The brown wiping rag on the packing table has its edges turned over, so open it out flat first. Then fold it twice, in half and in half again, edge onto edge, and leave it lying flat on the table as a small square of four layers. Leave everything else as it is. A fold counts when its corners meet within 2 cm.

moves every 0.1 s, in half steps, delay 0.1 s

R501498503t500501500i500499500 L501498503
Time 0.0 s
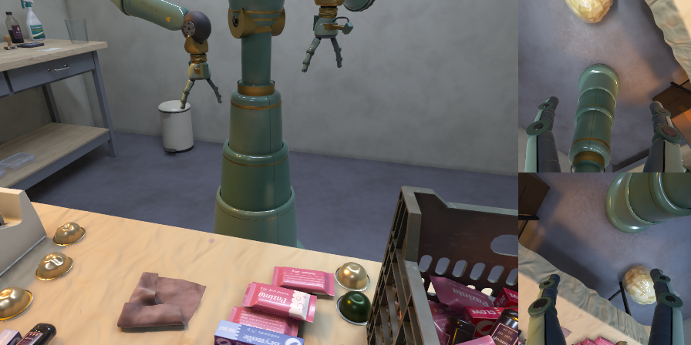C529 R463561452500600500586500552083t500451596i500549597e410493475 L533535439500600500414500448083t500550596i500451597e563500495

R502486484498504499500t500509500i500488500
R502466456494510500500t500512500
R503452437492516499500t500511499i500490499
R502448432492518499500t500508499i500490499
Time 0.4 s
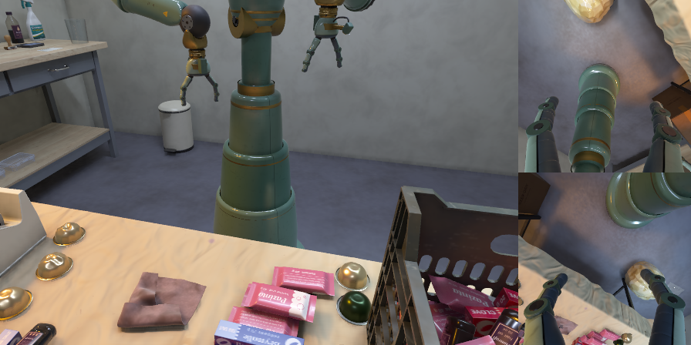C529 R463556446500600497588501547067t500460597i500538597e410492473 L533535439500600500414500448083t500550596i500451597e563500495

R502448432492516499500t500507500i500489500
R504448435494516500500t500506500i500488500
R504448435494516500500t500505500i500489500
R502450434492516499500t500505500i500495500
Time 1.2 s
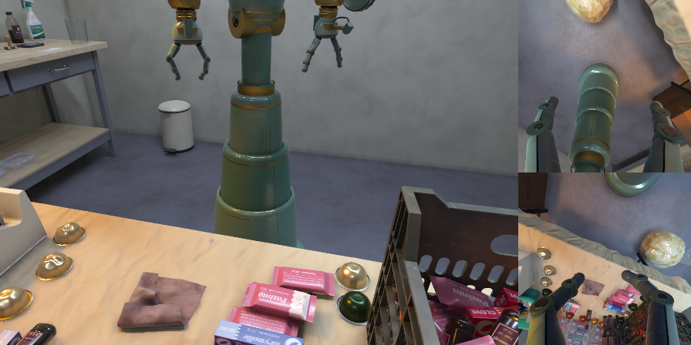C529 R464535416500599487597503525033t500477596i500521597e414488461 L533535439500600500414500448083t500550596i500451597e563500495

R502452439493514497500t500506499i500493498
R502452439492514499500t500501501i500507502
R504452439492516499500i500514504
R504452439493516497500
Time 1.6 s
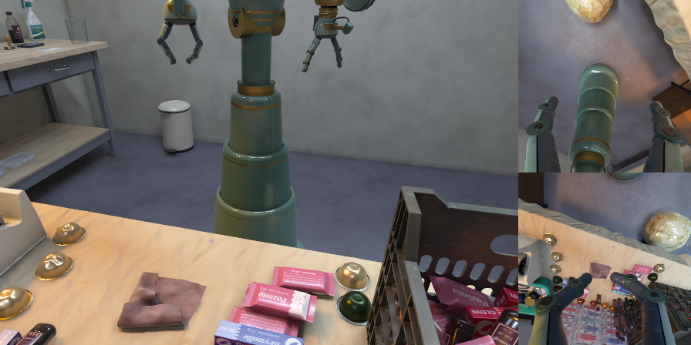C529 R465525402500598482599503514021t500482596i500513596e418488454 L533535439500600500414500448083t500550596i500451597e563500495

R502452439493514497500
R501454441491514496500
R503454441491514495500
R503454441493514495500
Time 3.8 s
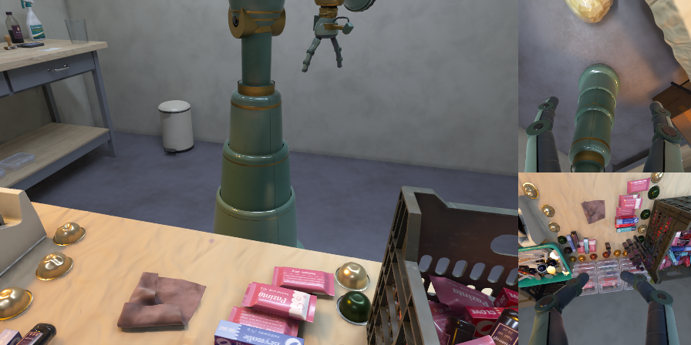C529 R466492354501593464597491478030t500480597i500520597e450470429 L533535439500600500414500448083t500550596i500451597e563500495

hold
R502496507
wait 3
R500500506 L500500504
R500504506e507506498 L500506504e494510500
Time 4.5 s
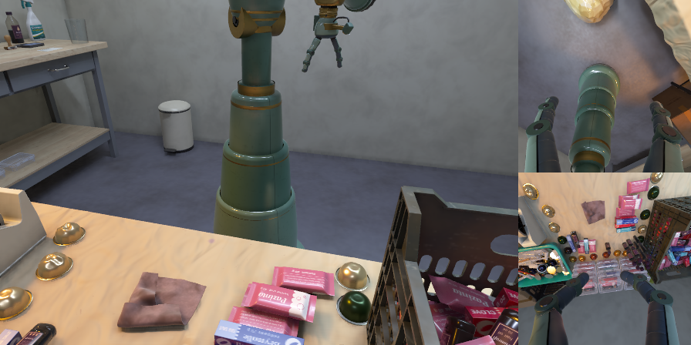C529 R467492355501593464597491478030t500480597i500520597e450471429 L533535439500600500414500448083t500550596i500451597e563500495

R500512504e510514497 L500514504e489522500
R500520504e508520497 L501520503e487532499
R500526504e505526498 L501526503e489536500
R500532504e505534498 L501532503e489542500
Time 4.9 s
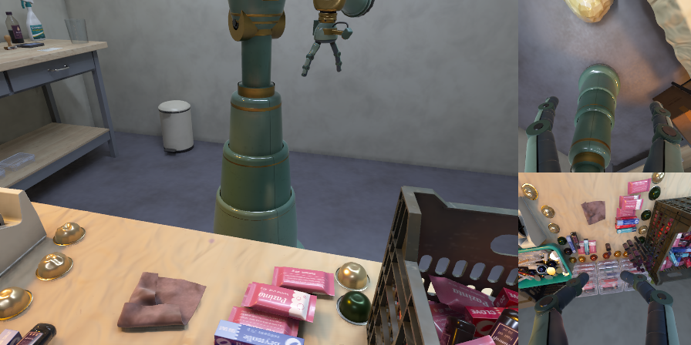C529 R467495355501593464597491478030t500480597i500520597e450474429 L533538439500600500414500448083t500550596i500451597e561504495

R502538505e505540498 L499538504e489548500
R502544505e505544498 L499544504e489552500
R500550504e505546498 L501550503e489552502
R500546504e505544498 L501548503e491550501
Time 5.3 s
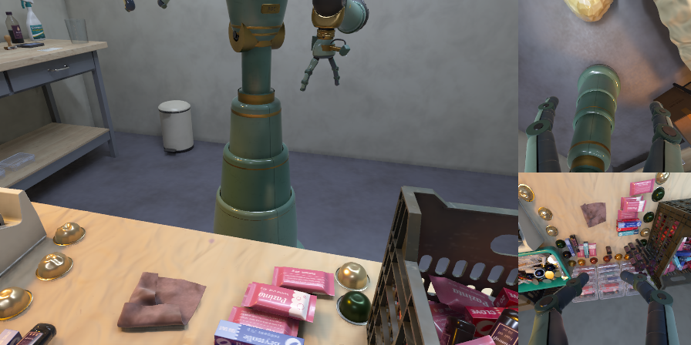C529 R467503355501593464597491478030t500480597i500520597e450483429 L533547439500600500414500448083t500550596i500451597e559515496

R500542504e505544498 L500544504e492548499
R500538504e505542498 L500540504e494546498
R500538504e503540497 L501540503e494546498
R500540504e503542497 L501540503e494546498
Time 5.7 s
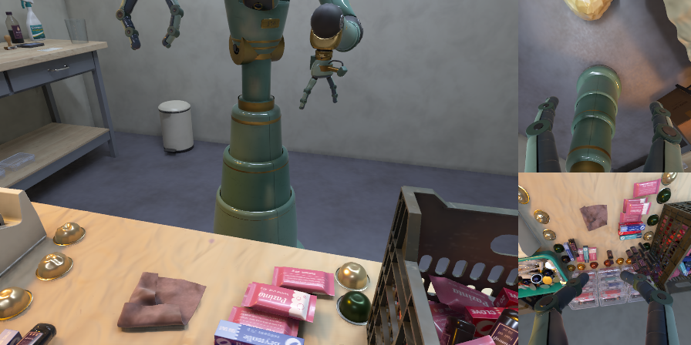C529 R467514355501593464597491478030t500480597i500520597e450493429 L533557439500600500414500448083t500550596i500451597e558525497

R500540504e503542497 L501540503e494546498
R500542504e503544497 L499542502e493546497
R500540504e503542497 L500540504e494546498
R500540504e503542497 L500542504e494546498
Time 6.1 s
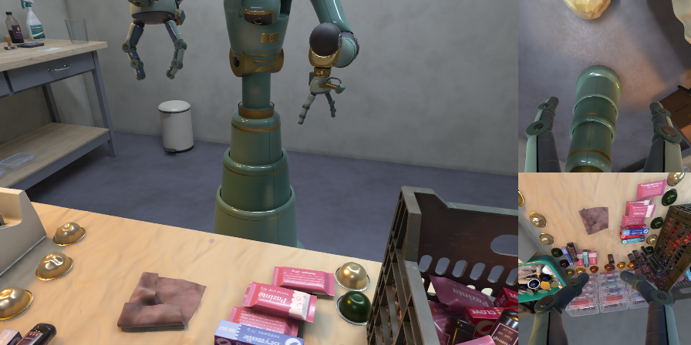C529 R467523355501593464597491478030t500480597i500520597e450502428 L533566439500600500414500448083t500550596i500451597e557536497

R500538504e503542497 L501540503e494546498
R500538504e504542495 L501538503e495546496
R500542504e503544497 L501542503e494546498
R500540504e503542497 L499542502e494546498
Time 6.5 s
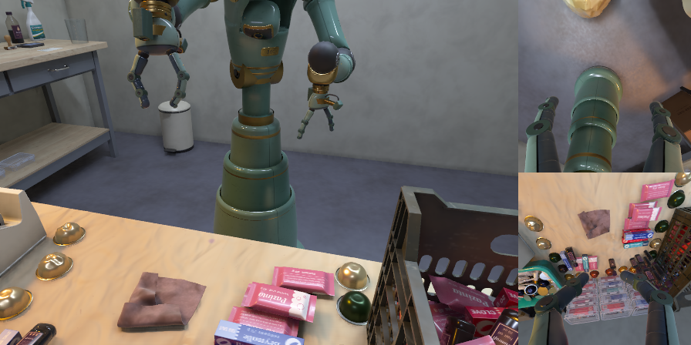C529 R467532355501593464597491478030t500480597i500520597e449512428 L533575439500600500414500448083t500550596i500451597e556546497

R500538504e504542495 L499540504e495544496
R500538504e504542495 L501538503e495544496
R502538505e504542495 L501538503e495544496
R500538504e504540495 L501538503e495544496
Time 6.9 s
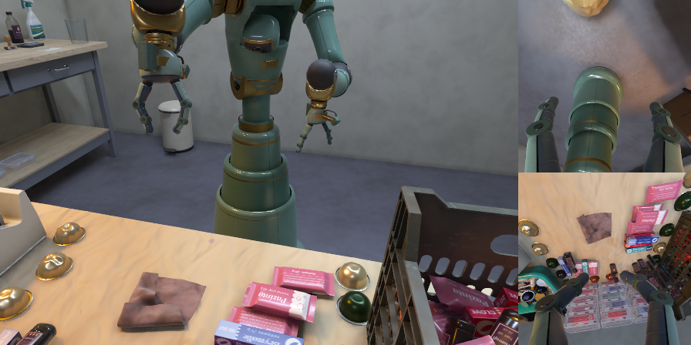C529 R467541355501593464597491478030t500480597i500520597e449522428 L533584439500600500414500448083t500550596i500451597e555556497

R500538504e502540494 L501538503e495544496
R500538504e502540494 L501538503e495544496
R500540504e504542495 L500542504e494546498
R500540504e504542495 L499540504e494546498
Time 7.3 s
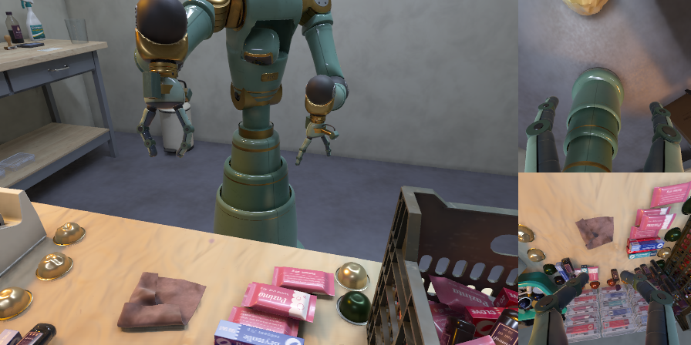C529 R467549355501593464597491478030t500480597i500520597e448531427 L533593439500600500414500448083t500550596i500451597e554566497

R500536504500500500500e502540494 L499538502e495544496
R500538504e502540494 L501540503e495544496
R501536503e502540494 L501538503e495544496
R501538503e502542494 L501538503e495546496
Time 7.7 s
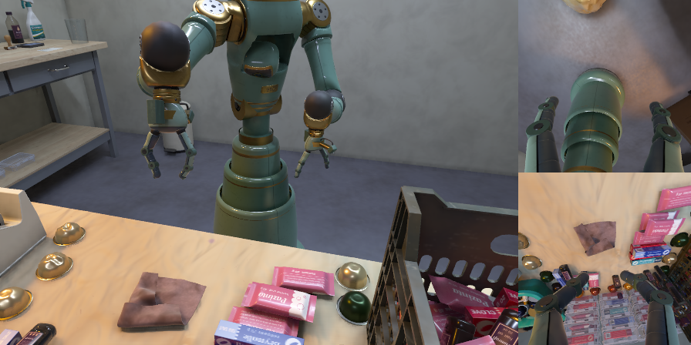C529 R467558355501593464597491478030t500480597i500520597e448541427 L533602439500600500414500448083t500550596i500451597e553576497

R500538504e502544494 L501538503e493546495
R500538504e502544494 L499538502e493546495
R500540504e502544494 L499540502e495546496
R501540503e502544494 L501542503e500546496
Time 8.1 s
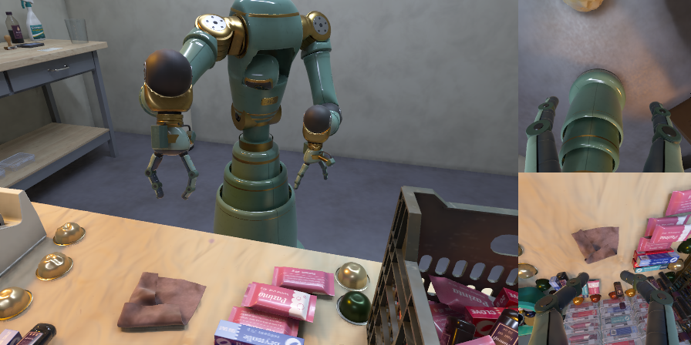C529 R467567355501593464597491478030t500480597i500520597e447550426 L533610439500600500414500448083t500550596i500451597e552586497

R501540503e502546494 L501542503e504544495
R500540504e501544496 L501540503e507542494
R499538504e500542496 L501538503e509540493
R499536504e500542494 L501538503e511540494
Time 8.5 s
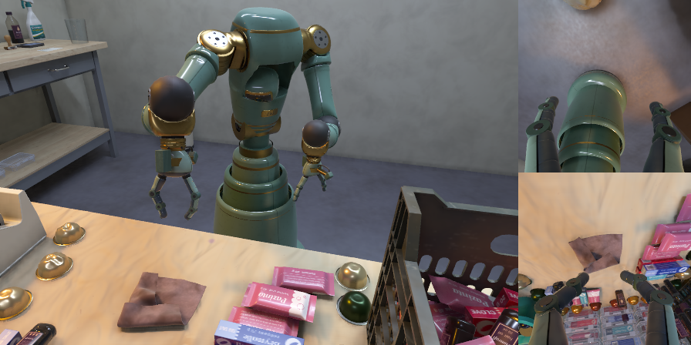C529 R467576355501593464597491478030t500480597i500520597e447560426 L533620439500600500414500448083t500550596i500451597e552596497

R500534504e502542494 L501536503e512540492
R500530504e502540494 L499532502e510540491
R501522503e503534493 L499524502e508534490
R501516503e502524494 L499516502e507524492
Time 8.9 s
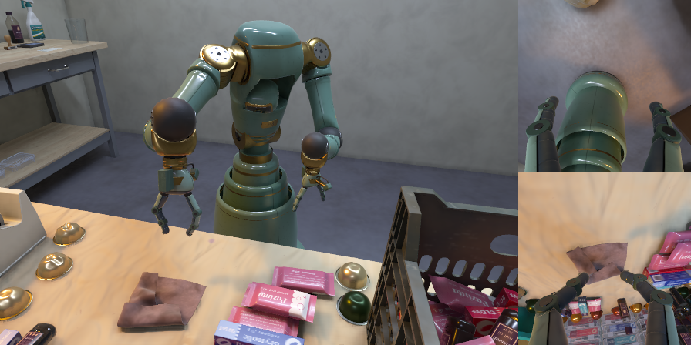C529 R467584355501593464597491478030t500480597i500520597e446569425 L533627439500600500414500448083t500550596i500451597e554604496

R500508504 L501510503e504512495
L501504503
hold
hold
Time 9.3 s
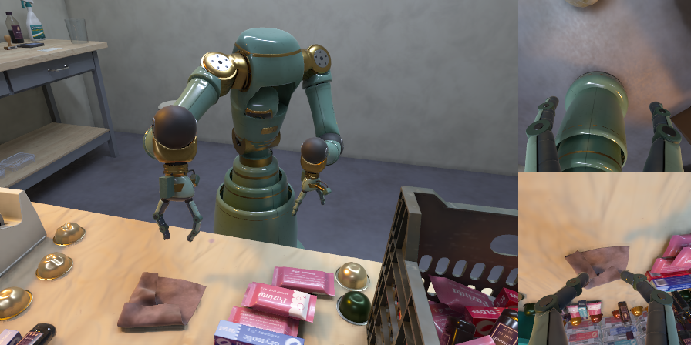C529 R467586355501593464597491478030t500480597i500520597e446573424 L533630439500600500414500448083t500550596i500451597e555608495

hold
hold
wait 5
R500524478509500505500
R502550456515500510500
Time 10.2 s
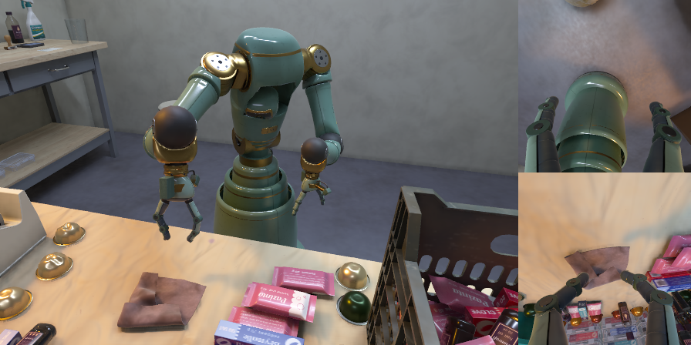C529 R466587355501594465597491478030t500480597i500520597e446573424 L533630439500600500414500448083t500550596i500451597e555608495

R503554458515500510500
R501546475510500508500
R499538491
R500530500501500503500
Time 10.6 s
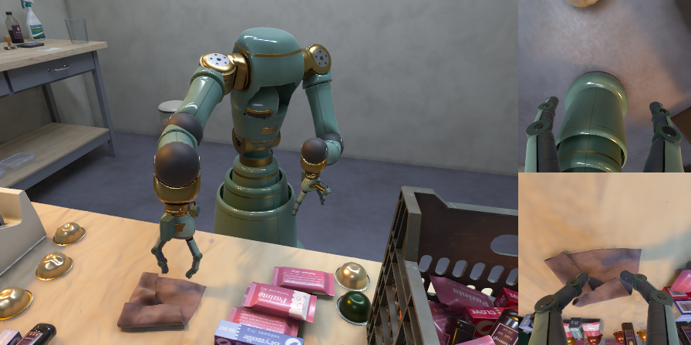C529 R467598347494597474597500477030t500480597i500520597e457567420 L533630439500600500414500448083t500550596i500451597e555608495

R500524504
R500516504
R500510504
R500506504
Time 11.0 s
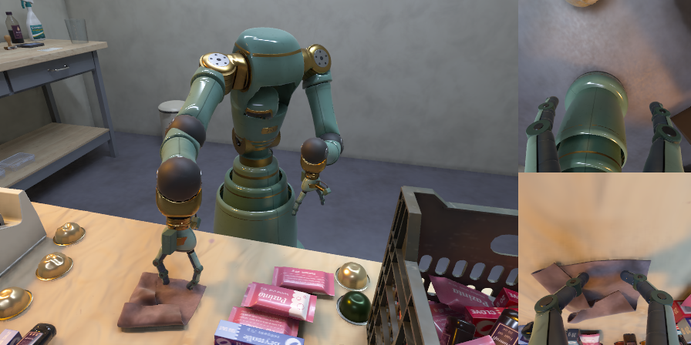C529 R467603346494597475597500477030t500480597i500520597e459568420 L533630439500600500414500448083t500550596i500451597e555608495

R500504504
hold
hold
R496504511500492500500
R490502522498482499500i500501501
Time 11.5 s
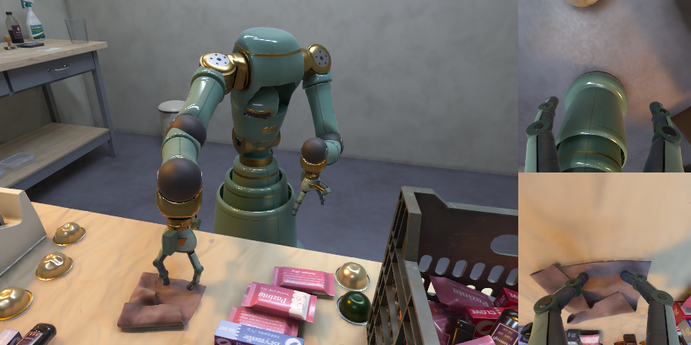C529 R467603346494596474597500478030t500479597i500520596e459568420 L533630439500600500414500448083t500550596i500451597e555608495

R480502531500470500500t500499500
R472502539504462500500
R468502545506456500500
R465504551508454501500
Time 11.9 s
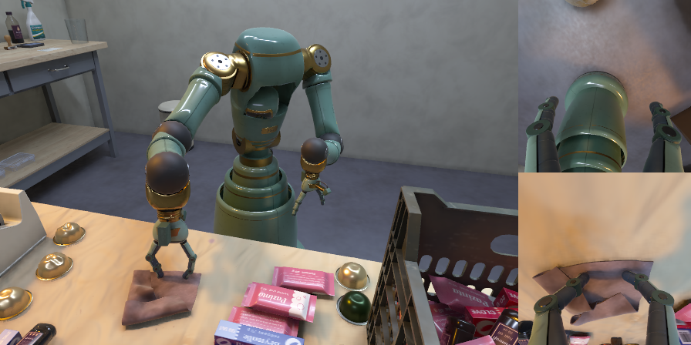C529 R462603352500597475600500501031t500480596i500521597e450573423 L533630439500600500414500448083t500550596i500451597e555608495

R464504555507452503500
R461502556507454503500t500499500i500499500
R462502554507458503500i500499501
R465502553507462503500t500499500i500498501
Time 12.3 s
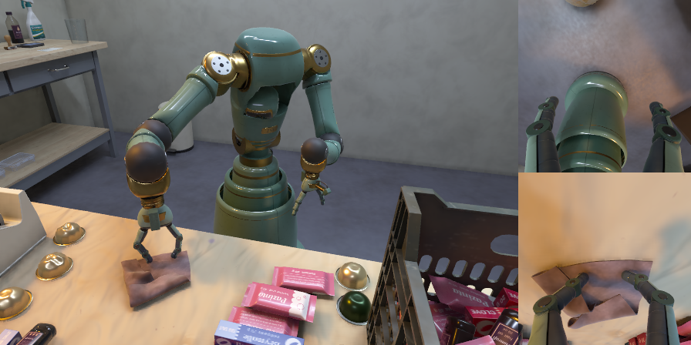C529 R455603363507598480594500533031t500479596i500521597e437575430 L533630439500600500414500448083t500550596i500451597e555608495

R466504549507468505500
R470504544507474505500
R477504538505482504500i500500501
R481502531503488503500
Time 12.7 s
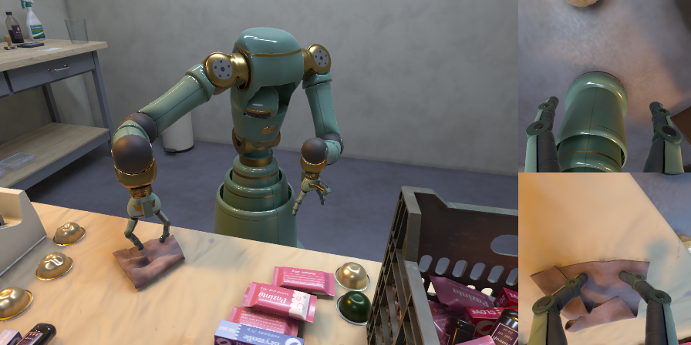C529 R448603372508599486585500552028t500479596i500518596e427573436 L533630439500600500414500448083t500550596i500451597e555608495

R488496521i500503501
R493488512502496501500
R497474507502500501500
R500464504502504501500t500501500i500501500
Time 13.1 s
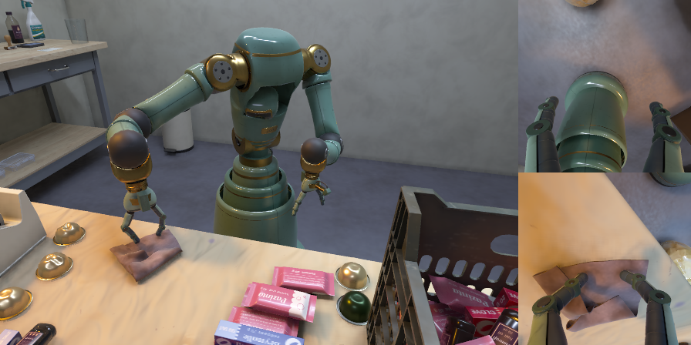C529 R446602375508599488583500556030t500479596i500520597e423572439 L533630439500600500414500448083t500550596i500451597e555608495

R502464501503516499500
R501470498504530500500
R501476496507542498500
R502478494507550498500e517494483
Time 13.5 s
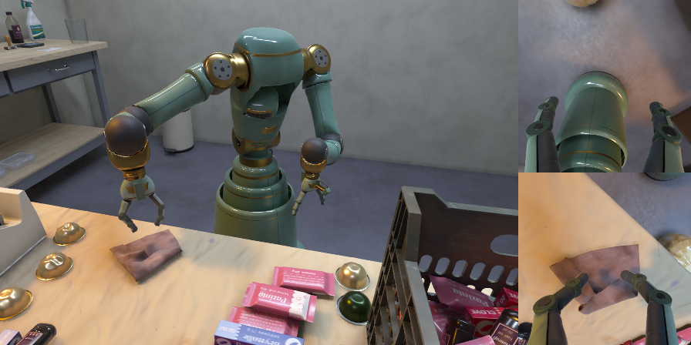C529 R446595374506599490591498542030t500480596i500520597e424570437 L533630439500600500414500448083t500550596i500451597e555608495

R503484497507552498500e513488483
R501488496507550498500e514492486
R501492496507548498500e514494486
R502492494506548500500e513492488
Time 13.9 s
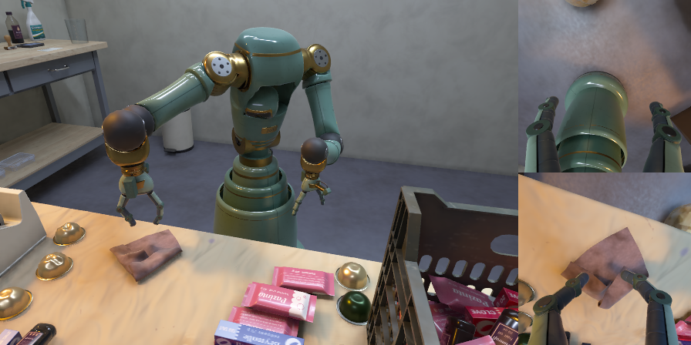C529 R446592373505600493600496506030t500480596i500521597e426568434 L533630439500600500414500448083t500550596i500451597e555608495

R501492496506550502500e514492486
R501494496504552500500e513494488
R502494494504554500500
R502494494506556502500
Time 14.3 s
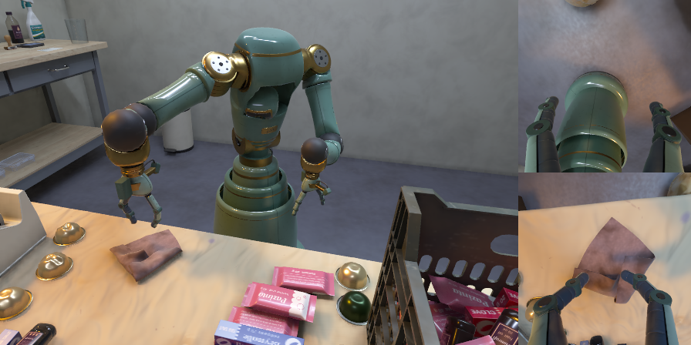C529 R447592371503600496595496468030t500480596i500521597e428566432 L533630439500600500414500448083t500550596i500451597e555608495

R504496495506556502500e518494486
R502498494506552502500
R501498498503534503500
hold
